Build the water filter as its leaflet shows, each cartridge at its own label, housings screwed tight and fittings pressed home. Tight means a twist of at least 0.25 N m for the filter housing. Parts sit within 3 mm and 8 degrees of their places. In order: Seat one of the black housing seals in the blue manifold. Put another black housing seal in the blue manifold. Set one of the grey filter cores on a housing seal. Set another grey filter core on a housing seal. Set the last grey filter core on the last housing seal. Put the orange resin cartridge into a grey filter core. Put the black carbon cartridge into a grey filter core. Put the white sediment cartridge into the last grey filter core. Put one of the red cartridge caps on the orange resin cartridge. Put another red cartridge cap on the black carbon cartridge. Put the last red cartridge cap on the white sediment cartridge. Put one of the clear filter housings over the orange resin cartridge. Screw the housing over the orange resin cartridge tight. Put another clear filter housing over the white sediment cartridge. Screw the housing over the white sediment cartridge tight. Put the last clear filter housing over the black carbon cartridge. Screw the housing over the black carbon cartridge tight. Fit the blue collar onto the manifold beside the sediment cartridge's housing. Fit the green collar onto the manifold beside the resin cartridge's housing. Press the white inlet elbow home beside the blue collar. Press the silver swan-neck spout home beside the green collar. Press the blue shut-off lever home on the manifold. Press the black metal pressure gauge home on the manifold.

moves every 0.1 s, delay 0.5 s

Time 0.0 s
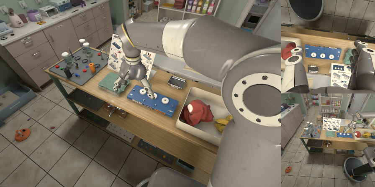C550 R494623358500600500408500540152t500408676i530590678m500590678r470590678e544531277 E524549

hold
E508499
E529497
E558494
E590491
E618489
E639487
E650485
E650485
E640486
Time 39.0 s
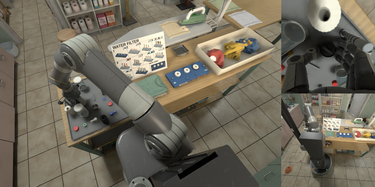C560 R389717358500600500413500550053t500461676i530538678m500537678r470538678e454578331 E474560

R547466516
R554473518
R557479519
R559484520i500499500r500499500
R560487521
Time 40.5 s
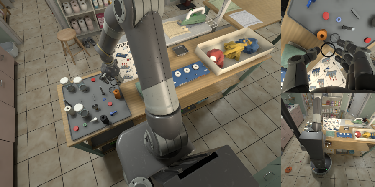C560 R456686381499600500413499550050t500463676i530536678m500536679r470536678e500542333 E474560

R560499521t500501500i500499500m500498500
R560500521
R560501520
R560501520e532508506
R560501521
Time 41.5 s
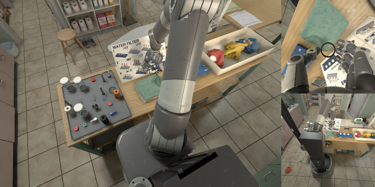C560 R523685404500600500413500550048t500463676i530535678m500535678r470536678e534543337 E474560

R559509520
R558512520t500499500i500501500m500501500
R557516520t500501500i500500499m500499500
R555521519i500500499
R546528515i500499500
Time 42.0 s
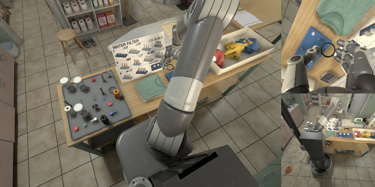C560 R559687416499600500413500550048t500463676i530535678m500535678r470536678e550551342 E474560

R534532511i500500501
R518527506
R505519503t500499500i500501500m500501499
R499510501t500501500m500499500
R499504500r500499500
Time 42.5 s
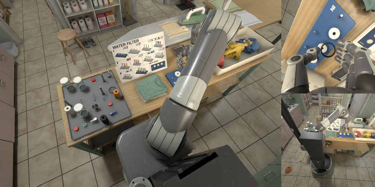C560 R591696427499600499413500550048t500463676i530535677m500535679r470536678e565569349 E474560

Rt500501500m500499500
Ri500499500
R499500500
Rt500499500i500501500m500501500r500501500
Ri500501500
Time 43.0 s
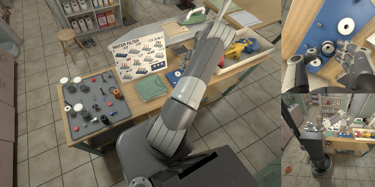C560 R598707429500600500413500550048t500463676i530535678m500535678r470536678e570581353 E474560

Rt500501500i500500501m500499500r500500499
Rt500499500i500501500m500501500r500501500
Rt500501500i500499500m500499500r500499500
hold
R500503499
R499507498
R499509499
R500508500
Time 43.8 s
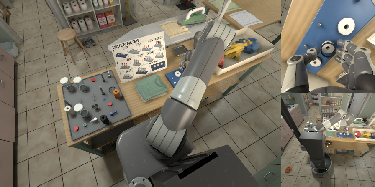C560 R598707429500600500413500550049t500463676i530536678m500536678r470535678e570581353 E474560

R500504500t500498500i500502500m500501500r500502500
Rt500495500i500505500m500505500r500506500
Rt500492500i500507500m500507500r500508500
Ri500506500
R500500500
hold
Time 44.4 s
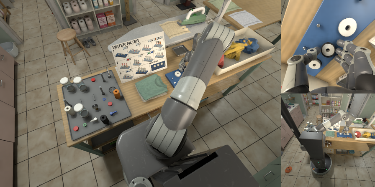C560 R597711429500600500413500550048t500464676i530535678m500535678r470534678e570583354 E474560

hold
hold
hold
hold
hold
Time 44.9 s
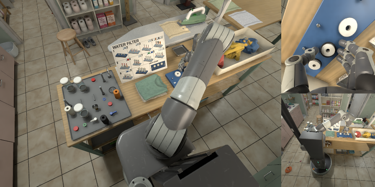C560 R597711429500600500413500550061t500457676i530541678m500541678r470542678e570583354 E474560

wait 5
R499493500
R496485499t500499500i500501500m500501500
R483477495500503500500
R468475490500506500500
R454476487500508500500
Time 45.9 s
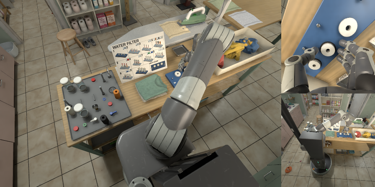C560 R597711429500600500413500550062t500456676i530542678m500542678r470542678e570583354 E474560

R446481484499509500500
R442485483499510500500
R441487483499510500500r500501500
R441489482499510500500
R441491482499510501500
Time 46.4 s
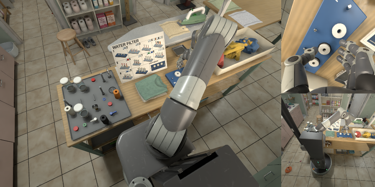C560 R592704427500600500415500553063t500455676i530543678m500542678r470542678e566573351 E474560

R441492482499510501500
R441492483500510500500
R440492483500510500500
R440493482499510501500
R441494482499510501500
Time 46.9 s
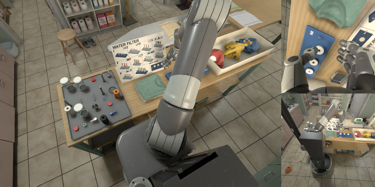C560 R562695418501600500426500567064t500455676i530543678m500542678r470542678e548556347 E474560

R441495483499510500500
R440495483500510500500
R440495482500510500500
R441495482500510501500
R441495483500510501500
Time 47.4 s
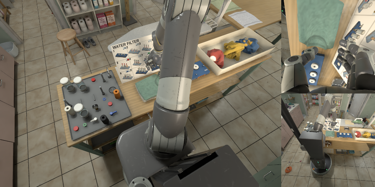C560 R526690408500600500442500582064t500455676i530543678m500542678r470543678e529546342 E474560

R441495483499510500500
R440496482499510500500
R440499482500510501500e473503493
R442501483500510501500
R448507485500509500500
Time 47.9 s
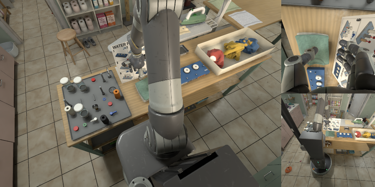C560 R493687398500600500460500592064t500455676i530543678m500542678r470543678e511542336 E474560

R455514487500507500500
R472522491500505501500
R489529497
R499539500
R500544500
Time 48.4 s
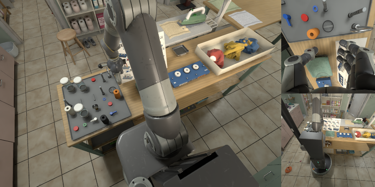C560 R460686388500600500479500598064t500455676i530543678m500542678r470543678e494543332 E474560

R499535500
R500521500
R502509500
R501503500
R500501500
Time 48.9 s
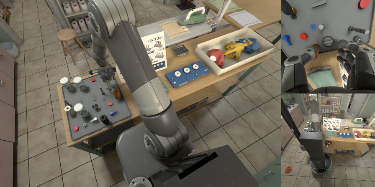C560 R446700384500600499487501599064t500455676i530543678m500542678r470543678e482553336 E474560

hold
hold
hold
hold
R501507500
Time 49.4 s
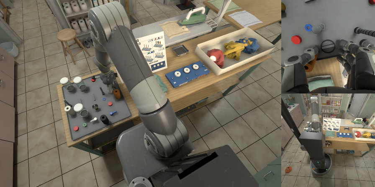C560 R446711384500600500486500599064t500455676i530543678m500542678r470543678e479559340 E474560

R501514499500500499500
R501516500
R500512500
R500507500
hold
R500500500m500501500
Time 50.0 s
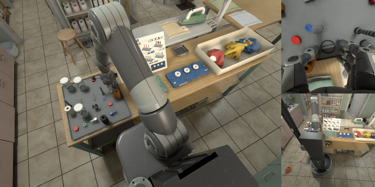C560 R446712384500600500486500599064t500455676i530543678m500542678r470543678e479560341 E474560

Rt500504500i500496500m500496500r500496500
Rt500505500i500495500m500495500r500495500
Ri500495500m500495500
Rt500501500i500499500m500499500r500500501
Rt500501500i500499500m500499500r500500501
hold
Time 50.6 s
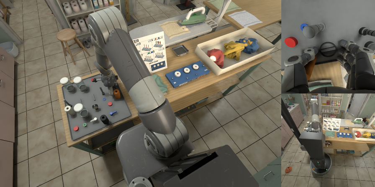C560 R447718384501600500486500599064t500455676i530543678m500542678r470543678e477564343 E474560

Rr500499500
hold
Rt500501500
hold
Rm500499500
R500499500
R500492500
R500484500t500501500
R500477500
R500473500m500499500
R500471500r500499500
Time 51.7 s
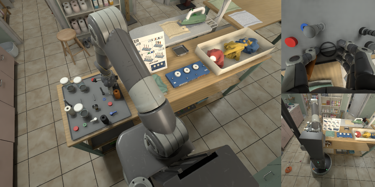C560 R447717384501600500486500599056t500459676i530538678m500539678r470539679e477564343 E474560

R501471500i500499500
R501470500
R504469501t500501500m500499500
R516469504
R531471508
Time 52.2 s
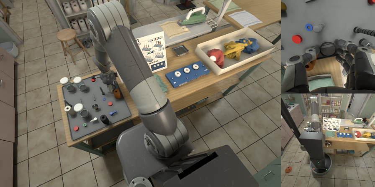C560 R447710384500600500487500599055t500460676i530538678m500538678r470539679e480557339 E474560

R546479513m500499500
R557490516r500499500
R561499517t500501500
R562504517
R561507516i500499500m500499500
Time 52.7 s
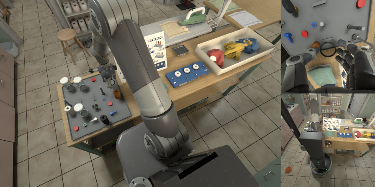C560 R450691385500600500486500599054t500460676i530538678m500538678r470538679e487547332 E474560

R561510516
R561512517500501499500
R560513517t500501500
R560513516m500499500
R561513515
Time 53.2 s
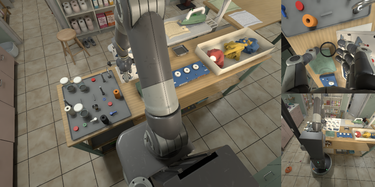C560 R480686393500600500486500599054t500460676i530538678m500537678r470538679e502542333 E474560

R561513516r500499500
R561513516t500501500m500498500
R560513517
R560513516i500499500e537519512
R560514516t500501500
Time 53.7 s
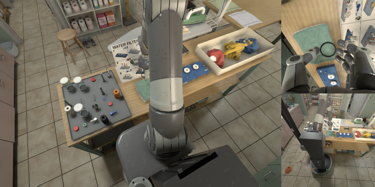C560 R513693402501600499487501599053t500461676i530537678m500537678r470538679e518546342 E474560

R560514516
R556513515
R550512513r500499500
R535509509
R520505505
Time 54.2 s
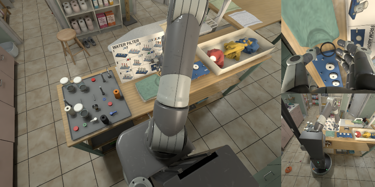C560 R547700411501600499487501599051t500461676i530537678m500536678r470537679e537555349 E474560

R508502503
R502501501
hold
hold
hold
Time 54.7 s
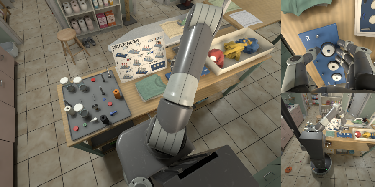C560 R574707418501600499487501599051t500462676i530536678m500536678r470537679e552567354 E474560

R500500500
hold
hold
hold
R500503500
R500507500
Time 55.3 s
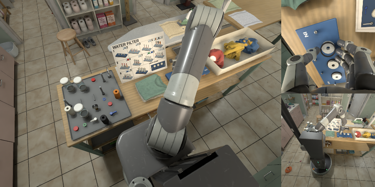C560 R577708419501600500487500599051t500462676i530536678m500536678r470536679e554568354 E474560

R500508500
R500507500
Rt500499500i500501500m500501500r500501500
R500502500t500496500i500504500m500504500r500504500
Rt500494500i500506500m500507500r500506500
Ri500506500
Rt500496500i500505500m500505500
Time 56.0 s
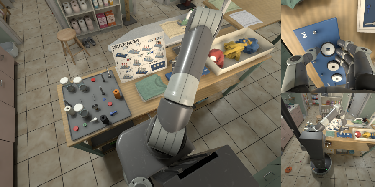C560 R577710419501600500487500599051t500462676i530536678m500536678r470536679e554570355 E474560

Ri500504500m500504500
hold
Ri500501500
Ri500499500r500502499
hold
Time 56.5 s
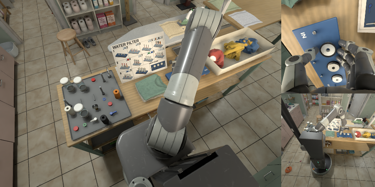C560 R578711420501600500487500599060t500457676i530540678m500541678r470541678e554570355 E474560

hold
Rr500500501
Rm500500499
Rr500499500
Rm500499500
hold
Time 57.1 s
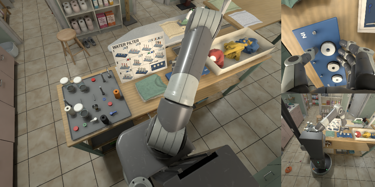C560 R577711419501600500487500599065t500456676i530543678m500544678r470542678e554570355 E474560

hold
R499493500
R496486499t500504500i500496500m500496500r500496500
R484482495500499500500t500512500i500488500m500488500r500488500
R470480491500499499500t500512500i500488500m500488500
R456482488500499498500t500512500i500488500m500488500r500488500
R447486485500499498500t500512500i500488500m500488500r500489500
R443489483500498498500t500501500i500499500m500499500r500499500
R443491483500498498500t500501500i500499500m500499500r500499500
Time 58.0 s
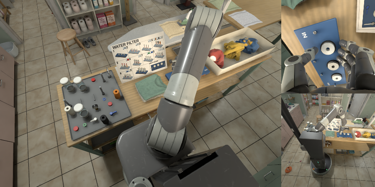C560 R577708419501600500487500599063t500456676i530542678m500542678r470542678e553568354 E474560

R443493484500499498500t500501500i500499500m500499500r500501500
R442494484499499498500m500498500r500498500
R442494483499498498500
R443495483500498498500t500503500i500497500m500497500r500497500
R443494483500499498500t500501500i500499500m500499500r500500501
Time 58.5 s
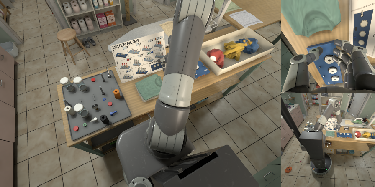C560 R556700413503600501485500599032t500471676i530526678m500526678r470526678e538555349 E474560

R442494483500499498500t500501500r500501500
R442495484500498498500t500501500i500499500m500499500r500499500
R442495483500498498500
R442495483500498498500r500499500
R442494483500498498500t500501500
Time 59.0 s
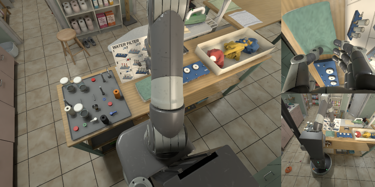C560 R521696403508600502482500598030t500472676i530525678m500525678r470525678e517548343 E474560

R442494483500499498500t500502500i500499500m500498500r500498500
R443495484501499498500t500501500m500499500r500499500
R443495483501498498500
R442495483500498498500t500501500r500499500
R442495483500498498500
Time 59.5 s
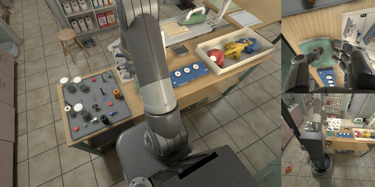C560 R489693394512599503479500598026t500474676i530523678m500524678r470524678e497545335 E474560

R443495484500499498500
R447496485500499498500
R454497486501498498500
R469498490
R483499495
